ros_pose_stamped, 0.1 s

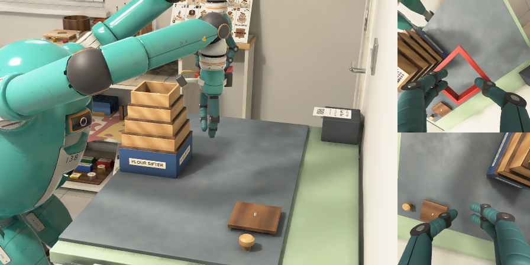R 553 -131 188, -1 0 -100, -39 92 0, 22, tips 0 -20 145, 12 19 147, -12 19 146. L 504 146 257, 4 -4 -100, 71 70 0, 49, tips 0 28 143, 12 -37 148, -12 -38 148. Base. Camera 832 -1354 688, -23 90 -38, 97 25 1
right_pose: {position: {x: 0.5525, y: -0.1306, z: 0.1880}, orientation: {x: 0.197, y: -0.980, z: -0.001, w: 0.005}}
right_gripper: {position: 0.0216}
right_thumb: {thumb_x: 0.0000, thumb_y: -0.0200, thumb_z: 0.1452}
right_index: {index_x: 0.0115, index_y: 0.0188, index_z: 0.1466}
right_middle: {middle_x: -0.0115, middle_y: 0.0186, middle_z: 0.1462}
left_pose: {position: {x: 0.5037, y: 0.1460, z: 0.2575}, orientation: {x: 0.385, y: 0.922, z: -0.011, w: 0.027}}
left_gripper: {position: 0.0490}
left_thumb: {thumb_x: 0.0000, thumb_y: 0.0285, thumb_z: 0.1430}
left_index: {index_x: 0.0115, index_y: -0.0375, index_z: 0.1478}
left_middle: {middle_x: -0.0115, middle_y: -0.0377, middle_z: 0.1476}
base: {forward: 0.0000, left: 0.0000, turn_left: 0.000}

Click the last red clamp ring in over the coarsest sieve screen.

right_pose: {position: {x: 0.5891, y: -0.1589, z: 0.1540}, orientation: {x: 0.141, y: -0.990, z: -0.003, w: 0.001}}
right_thumb: {thumb_x: 0.0000, thumb_y: -0.0195, thumb_z: 0.1451}
right_index: {index_x: 0.0115, index_y: 0.0185, index_z: 0.1465}
right_middle: {middle_x: -0.0115, middle_y: 0.0183, middle_z: 0.1461}
left_pose: {position: {x: 0.4720, y: 0.1110, z: 0.2805}, orientation: {x: 0.387, y: 0.922, z: -0.012, w: 0.024}}
left_gripper: {position: 0.0986}
left_thumb: {thumb_x: 0.0000, thumb_y: 0.0579, thumb_z: 0.1439}
left_index: {index_x: 0.0115, index_y: -0.0577, index_z: 0.1468}
left_middle: {middle_x: -0.0115, middle_y: -0.0580, middle_z: 0.1467}
